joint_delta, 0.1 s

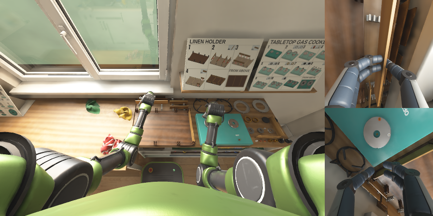R joints 13 -4 118 -11 -68 -161, 503 -337 952, 14 0 -99, -85 52 -12, 19, tips 0 -19 145, 12 18 146, -12 18 147. L joints -16 13 85 -18 -45 -158, 658 95 896, 27 0 -96, 96 0 27, 0, tips 0 15 148, 12 0 140, -12 0 140. Torso joints 697. Base. Head 0 58. Camera 102 -1 1689, 53 0 -85, 0 -100 0

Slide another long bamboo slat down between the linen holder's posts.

R505501501504500492499t500500500i500501500m500500500 L499498505500497499500t500472486i500516489m500516489 B500500500
